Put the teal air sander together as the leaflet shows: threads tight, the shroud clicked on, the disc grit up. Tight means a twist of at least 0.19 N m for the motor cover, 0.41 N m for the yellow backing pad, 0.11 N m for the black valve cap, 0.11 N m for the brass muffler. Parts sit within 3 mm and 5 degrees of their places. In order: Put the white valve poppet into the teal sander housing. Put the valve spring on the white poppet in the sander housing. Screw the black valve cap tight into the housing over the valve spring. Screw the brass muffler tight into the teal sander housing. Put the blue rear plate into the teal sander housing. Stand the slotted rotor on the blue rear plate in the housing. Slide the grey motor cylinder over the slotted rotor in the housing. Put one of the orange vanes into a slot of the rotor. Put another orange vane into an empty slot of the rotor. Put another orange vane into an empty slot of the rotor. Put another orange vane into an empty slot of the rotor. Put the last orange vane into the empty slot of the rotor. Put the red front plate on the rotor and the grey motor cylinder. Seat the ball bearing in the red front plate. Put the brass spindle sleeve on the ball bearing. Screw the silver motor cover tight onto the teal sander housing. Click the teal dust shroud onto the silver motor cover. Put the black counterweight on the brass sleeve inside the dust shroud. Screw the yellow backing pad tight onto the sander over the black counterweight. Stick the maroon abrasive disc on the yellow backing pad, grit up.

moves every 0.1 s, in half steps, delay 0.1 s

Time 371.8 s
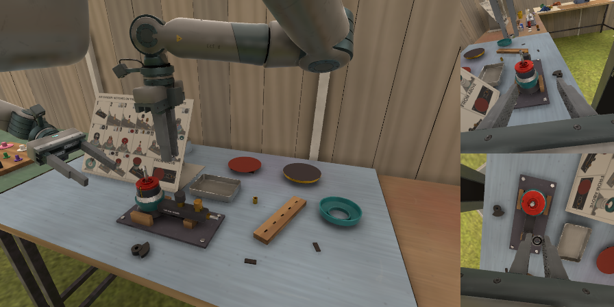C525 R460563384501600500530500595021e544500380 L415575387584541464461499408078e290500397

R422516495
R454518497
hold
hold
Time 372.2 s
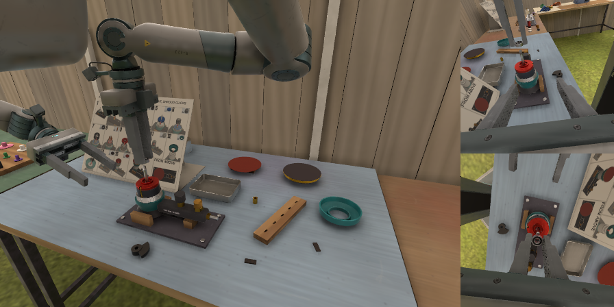C525 R446565383501600500530500595021e529505386 L415575387584540464461499408078e290500397

R499500497
hold
hold
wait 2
R503498497
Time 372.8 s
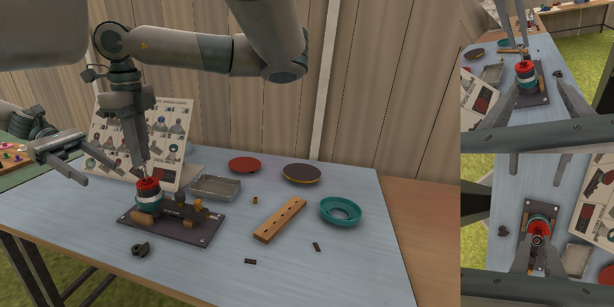C525 R445566383500600500530500595021e528506386 L415575387584540464461499408078e290500397

hold
hold
R501498496
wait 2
R501502498
R502504501
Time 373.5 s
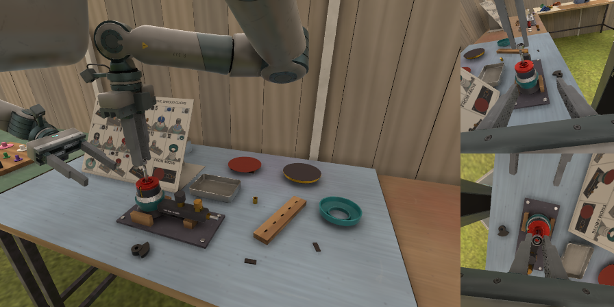C525 R445565383500600500530500595021e529506386 L415575387584540464461499408078e290500397

R504506501
hold
R503502499
R501500498
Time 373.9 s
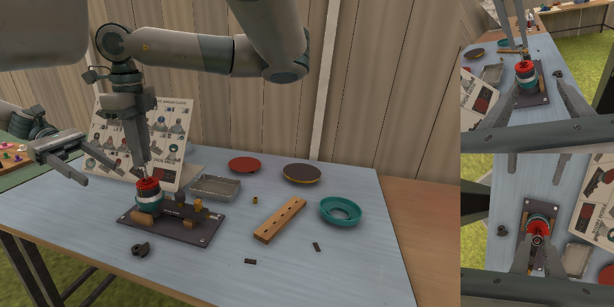C525 R445566384500600500530500595021e529506386 L415575387584540464461499408078e290500397

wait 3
R501498498
hold
R501500498
R501502498
R501504498
R501504498
R501504496
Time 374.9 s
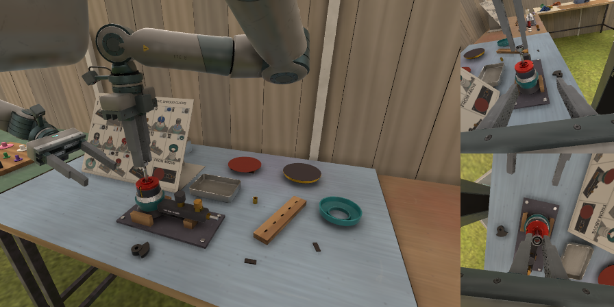C525 R445567384500600500530500595021e529506385 L415575387584540464461499408078e290500397

R501504496
R501504496
R501504498
R501504498
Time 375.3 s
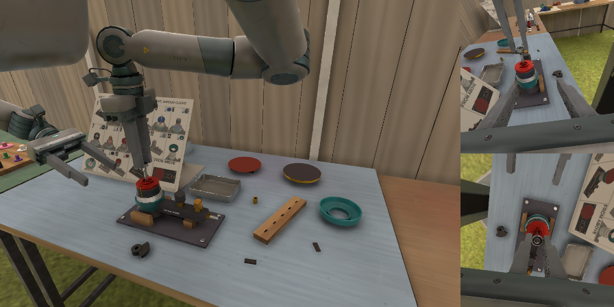C525 R445568384500600500530500595021e529507385 L415575387584540464461499408078e290500397

R501504498
R501504498
R501506496
R501508496
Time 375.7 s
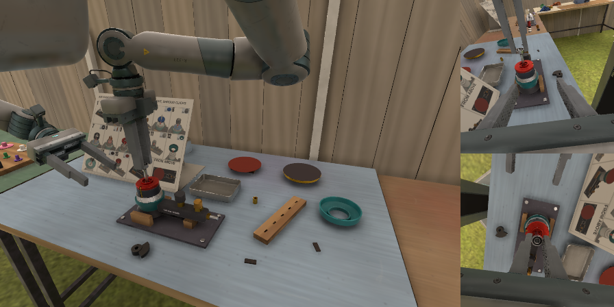C525 R445569384500600500530500595021e529507385 L415575387584540464461499408078e290500397

R501510496
R501512498
R501512498
R501512498
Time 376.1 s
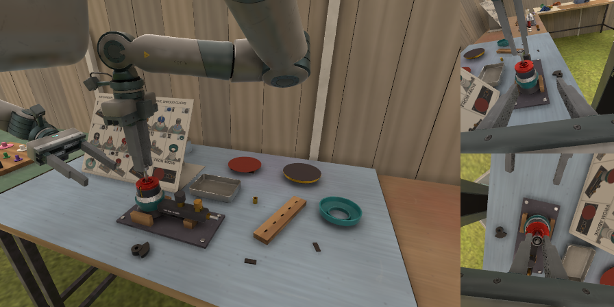C525 R445570384500600500530500595021e529508384 L415575387584540464461499408078e290500397

R501512496
R500512496
R499512497
R501512498
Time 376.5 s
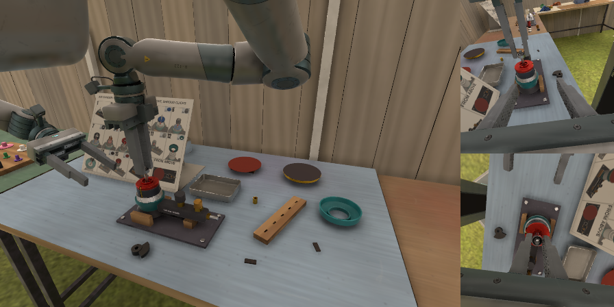C525 R445572384500600500530500595021e529509384 L415575387584540464461499408078e290500397

R501512498
R501512498
R501512498
R501512498
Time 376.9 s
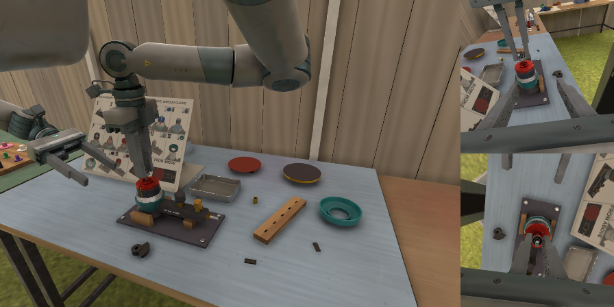C525 R445574384500600500530500595021e529510383 L415575387584540464461499408078e290500397

R501514498
R501514498
R501512498
R501508498
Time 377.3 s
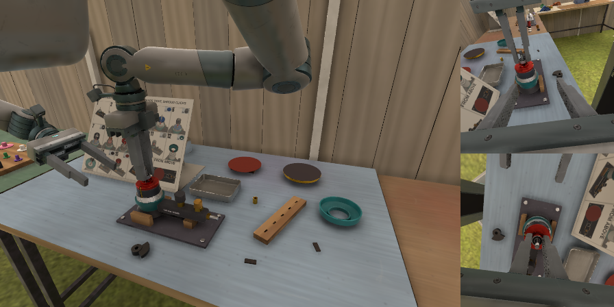C525 R445576384500600500530500595021e529511382 L415575387584540464461499408078e290500397

hold
R501504498
hold
R501504496
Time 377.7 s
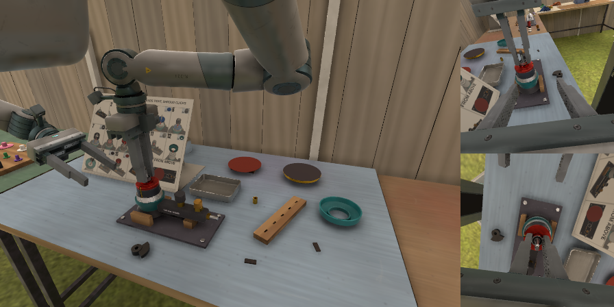C525 R445578384500600500530500595021e529511382 L415575387584540464461499408078e290500397

R501504496
R501504498
R501504498
R501504498
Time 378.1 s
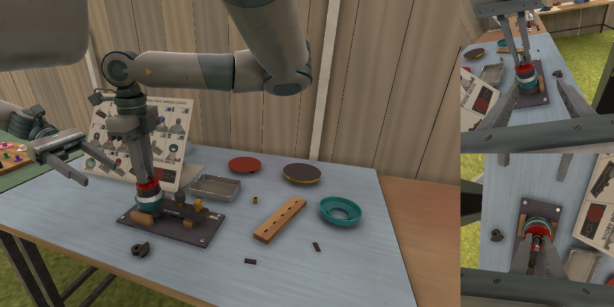C525 R445578384500600500530500595021e529512382 L415575387584540464461499408078e290500397

R499504497
R499504497
hold
R501498498
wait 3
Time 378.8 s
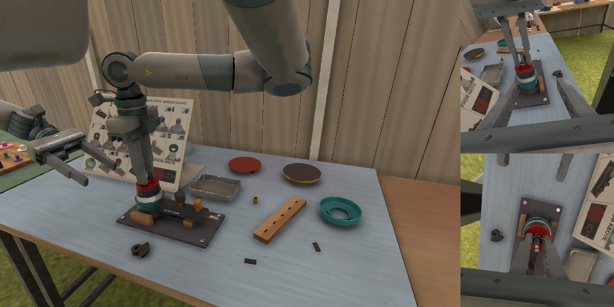C525 R445579384500600500530500595021e529512381 L415575387584540464461499408078e290500397

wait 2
R501498498500500500515
R501498498500500500511
hold
R501500496
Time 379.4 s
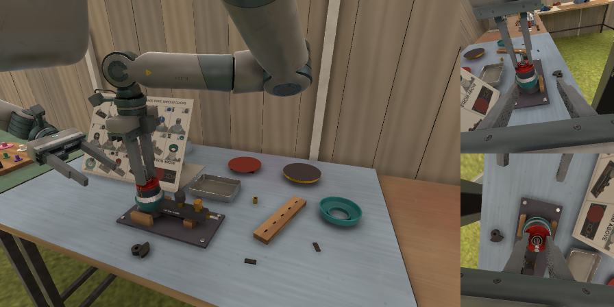C525 R445579384500600500530500595032e529512382 L415575387584540464461499408078e290500397

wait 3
R501480496
R501458496
R503428497
R512414498501500503500
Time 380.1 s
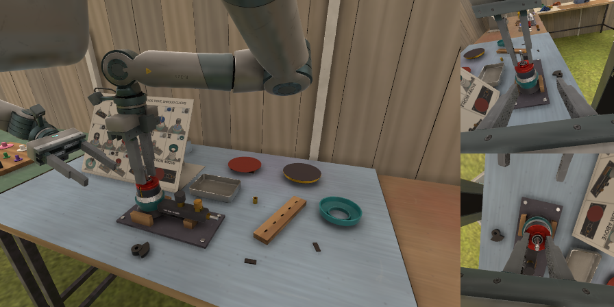C525 R445577384500600500530500595032e529511382 L415575387584540464461499408078e290500397

R537428504
R566452507
R594480512
R610496511
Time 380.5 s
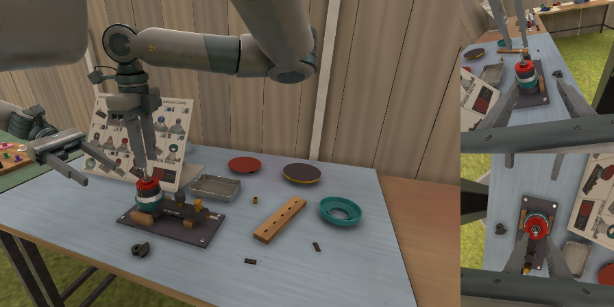C525 R449566385499600501530500595032e534505383 L415575387584540464461499408078e290500397

R617506514
R619510515
R619514515
R619518515501500498503
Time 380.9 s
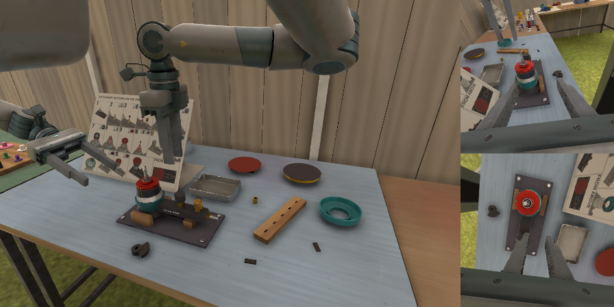C525 R466566387499600500530500595032e550500375 L416575387584540464461499408078e290500397

R614530515
R611542514501500498495
R607556512
R603562513500500500500
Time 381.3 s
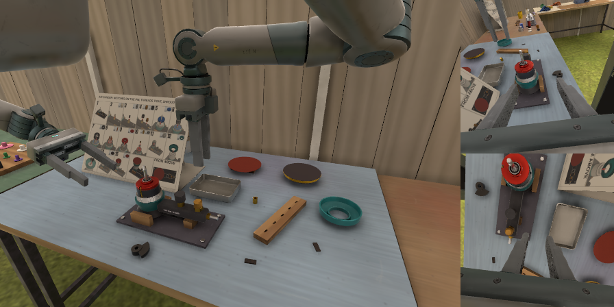C525 R483570390500600500530500595030e563496363 L415575387584540464461499408078e290500397

R603568513e549490431
R601568512
R601570512
R598570513500500500503
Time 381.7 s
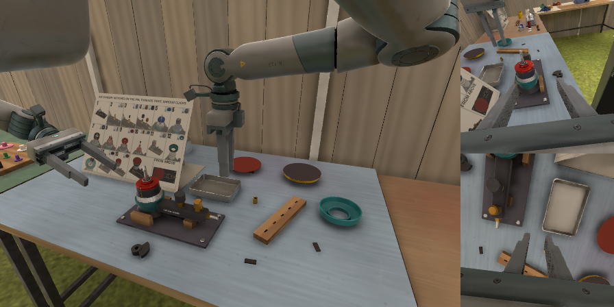C525 R499580392500600500530500595030e571495352 L415575387584541464461499408078e290500397

R590574512
R578578509500500500497
R555574507
R533564503
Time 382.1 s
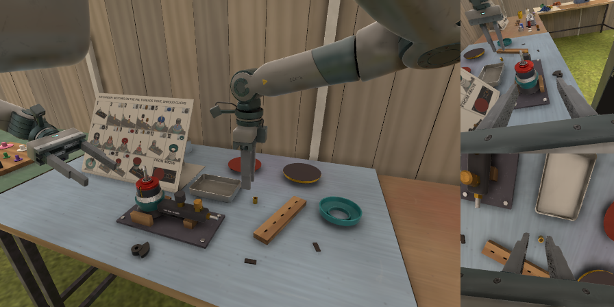C525 R512592394499600499530501595031e575495344 L415575387584541464461499408078e290500397

R516542502503500499500
hold
hold
hold
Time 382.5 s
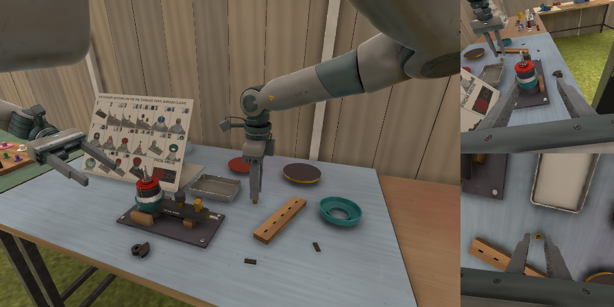C525 R517600395499600500530500595028e574498342 L416575387584541464461499408078e290500397

hold
hold
hold
R499500497500500500503
R499504497
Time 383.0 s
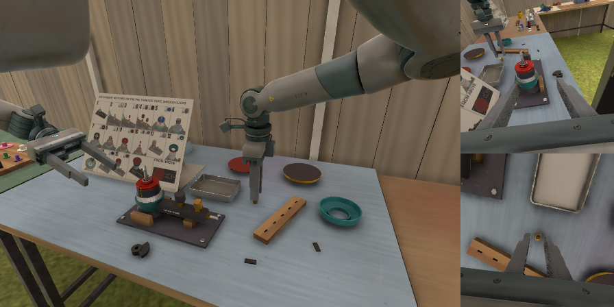C525 R517600395500600500530500595031e574498342 L415575387584541464461499408078e290500397

R498508499500500500495
R498512499
R498514499
R500516500
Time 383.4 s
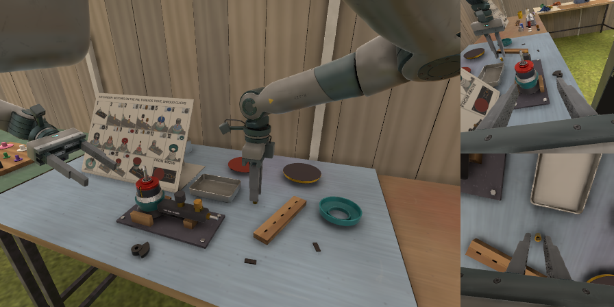C525 R517602395500600500530500595026e574499342 L415575387584541464461499408078e290500397

R500516500
R500514500
R498512499500500500503
R498510499
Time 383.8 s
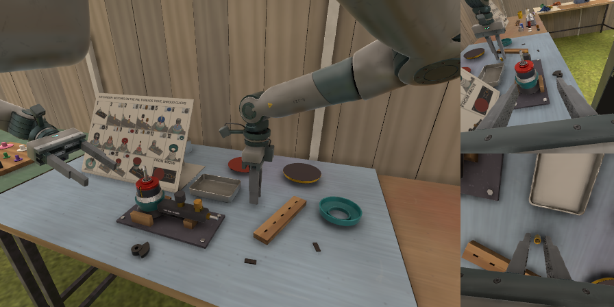C525 R516604395500600500530500595026e573500343 L415575387584541464461499408078e290500397

R501506498500500500495
hold
R501500498
hold
hold
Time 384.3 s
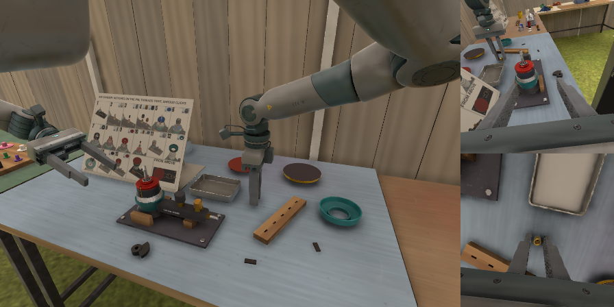C525 R516605395500600500530500595024e572501343 L415575387584541464461499408078e290500397

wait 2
R501498498502500501496
hold
R501498498500500500496
hold
R499500497500500500496
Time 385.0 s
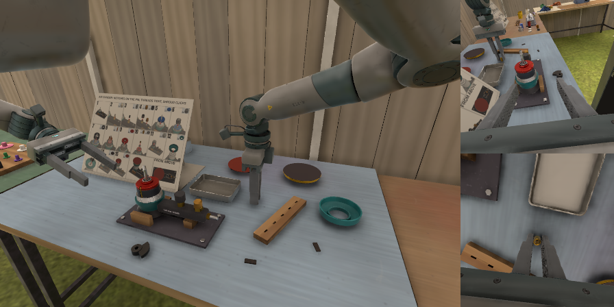C525 R516605396499600500530500595016e573501343 L415575387584541464461499408078e290500397

hold
R499500497500500500497
hold
R501498498500500500497
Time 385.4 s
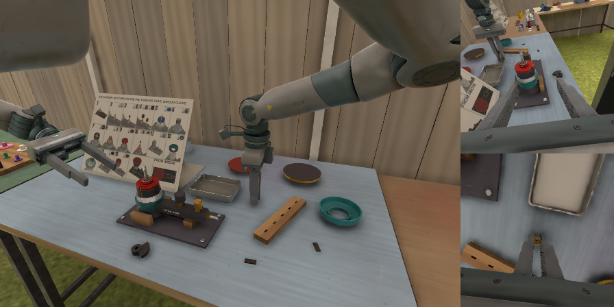C525 R516605396500600500530500595013e572501343 L415575387584541464461499408078e290500397

R501498498500500500497
R501498498500500500497
R501498498500500500497
R501498498500500500497
R501500498500500500497
R501500498500500500497
R499494497502500501497
R499478497502500501497
R495454496503500499497e511476504
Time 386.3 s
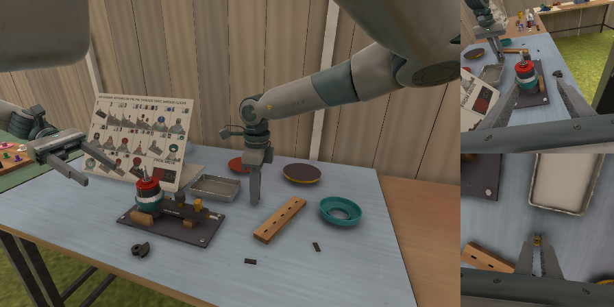C525 R516605396499600500530500595012e572501343 L415575387584541464461499408078e290500397

R487430495501500498497
R471414493500500500497
R448410490500500500497
R428412486500500500497
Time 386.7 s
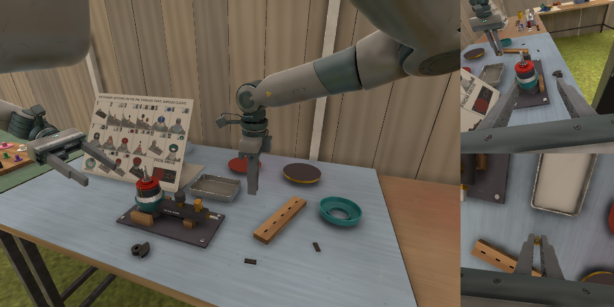C525 R514595395500600501530499595012e574497343 L416575387584541464461499408078e290500397

R413418485500500500497
R408422483498500499497
R405422484498500499497
R404422481498500499497
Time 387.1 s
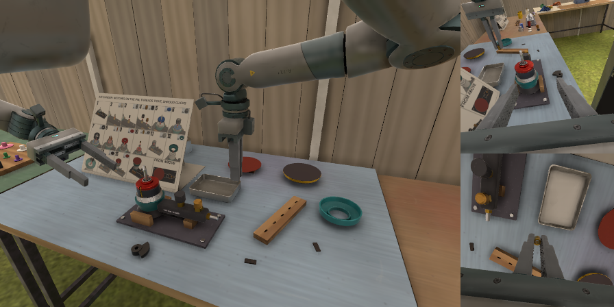C525 R501583393500600501530499595012e572495349 L415575387584541464461499408078e290500397

R404424481500500500497e456494573
R402428481500500500497
R400436480500500500497
R396446480500500500497
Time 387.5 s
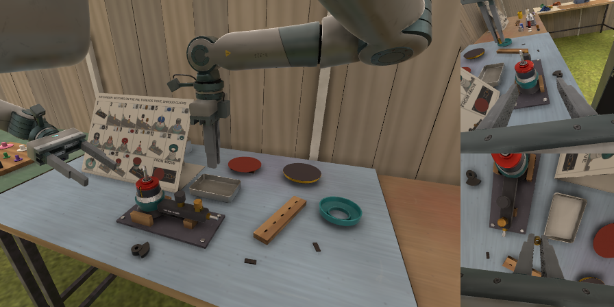C525 R486571391500600501530499595012e566495360 L415575387584540464461499408078e290500397

R390458478499500502506
R386468478
R382476477
R380482476
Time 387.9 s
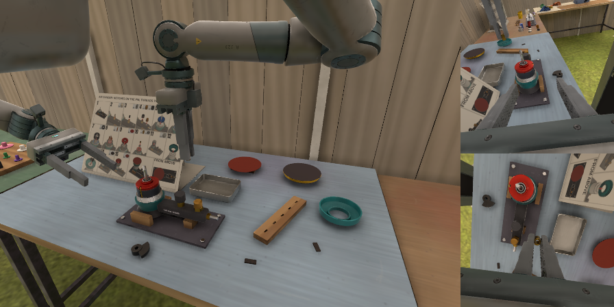C525 R470565388500600501531499595012e555497372 L415575387584540464461499408078e290500397

R380484476
R389488477
R408500483
R436512488
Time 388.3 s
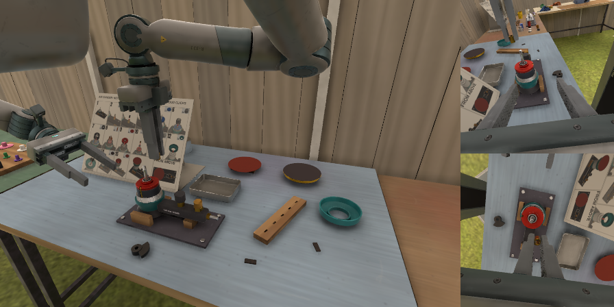C525 R452563385500600500530500595012e538502382 L415575387584540464461499408078e290500397

R464514494
hold
hold
hold
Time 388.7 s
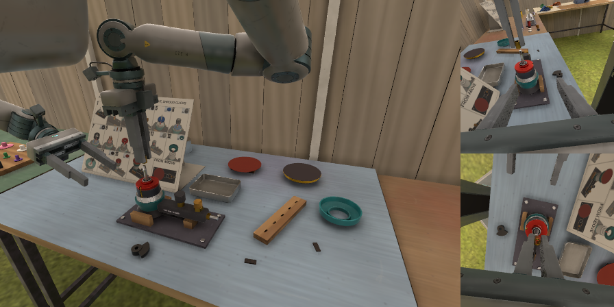C525 R446565384500600500531500595012e530506385 L415575387584540464461499408078e290500397

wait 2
R500500496
R498504493
R498506493
hold
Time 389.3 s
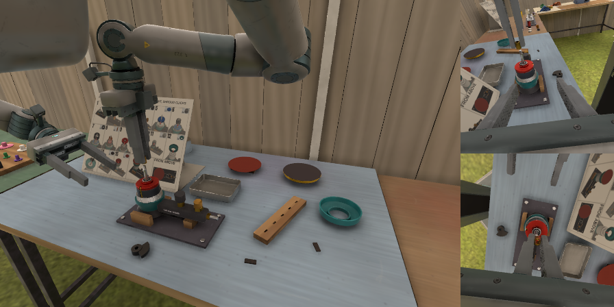C525 R445565384500600500531500595012e529506385 L415575387584540464461499408078e290500397

hold
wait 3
R503498497
R503500497
hold
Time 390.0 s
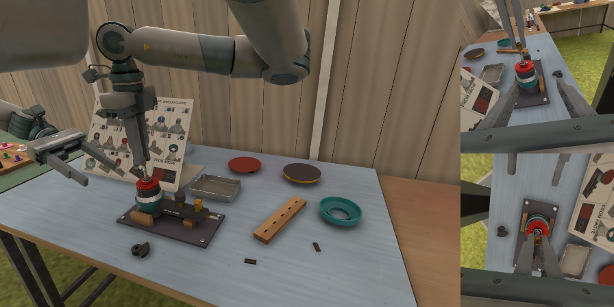C525 R445566384500600500531500595012e529507385 L415575387584540464461499408078e290500397

R501502496
R501504498
R501504498
R501504498
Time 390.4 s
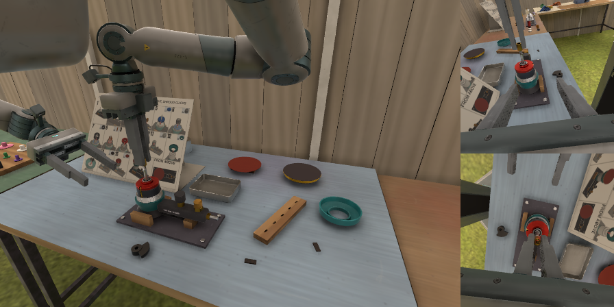C525 R445566384500600500531500595012e529507385 L415575387584540464461499408078e290500397

R501504498
hold
R501504496
hold
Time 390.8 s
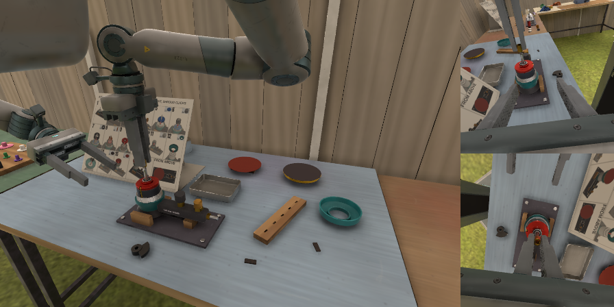C525 R445567384500600500531500595012e529507385 L415575387584540464461499408078e290500397

R501504498
R501504498
R501506498
R501508498
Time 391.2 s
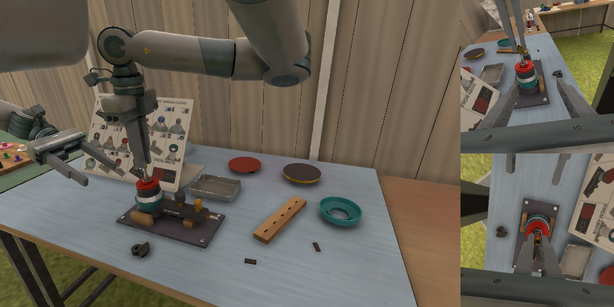C525 R445568384500600500531500595012e530507384 L415575387584540464461499408078e290500397

R501510496
R501510496
R501512496
R501512496
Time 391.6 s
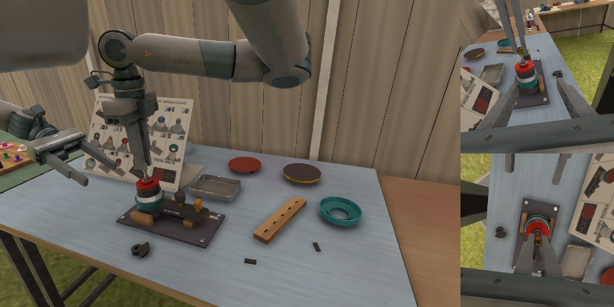C525 R445569384500600501531500595012e530508384 L415575387584540464461499408078e290500397

R501512496
R501512498
R501512498
R503512499
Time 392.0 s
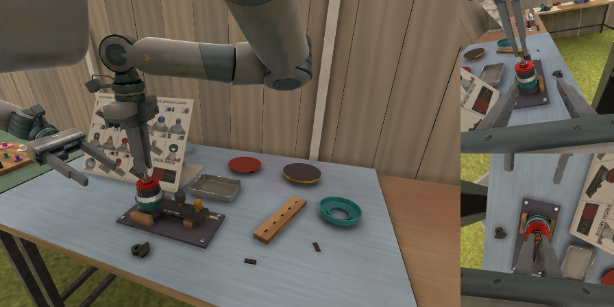C525 R445571384500600500530500595012e530509383 L415575387584540464461499408078e290500397

R503512499
R501512498
R501512498
R501512498
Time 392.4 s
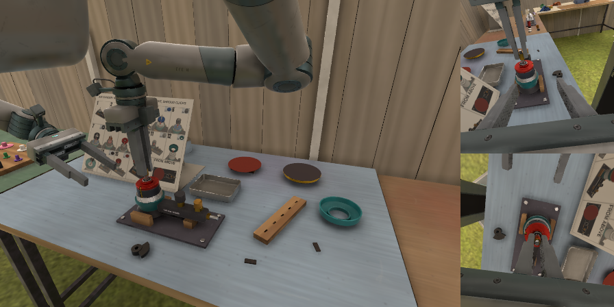C525 R445574384500600501531500595012e530510382 L415575387584540464461499408078e290500397

R501512498
R501510498
hold
R501504498
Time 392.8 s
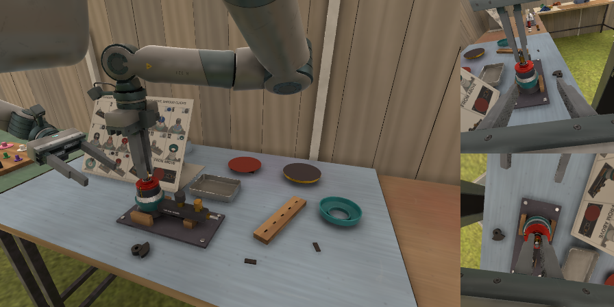C525 R445576384500600500531500595012e530511382 L415575387584540464461499408078e290500397

R501504498
R501504498
R501504498
R501504498
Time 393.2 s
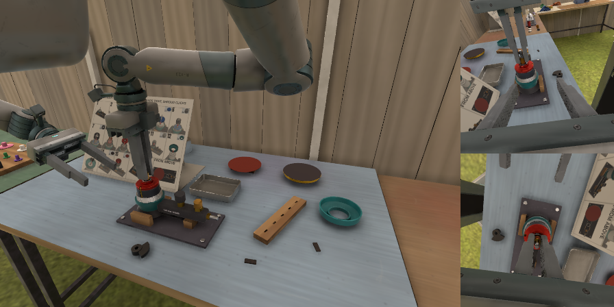C525 R445576384500600500531500595012e530511382 L415575387584540464461499408078e290500397

R501504496
R501498498
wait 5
R501498498500500500514
hold
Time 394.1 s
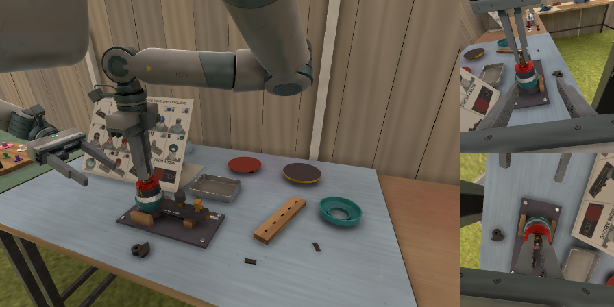C525 R445576384500600500531500595012e530512381 L415575387584540464461499408078e290500397

hold
hold
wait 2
R501484496 L500486511503500508500
R501466496 L496474526507500516500
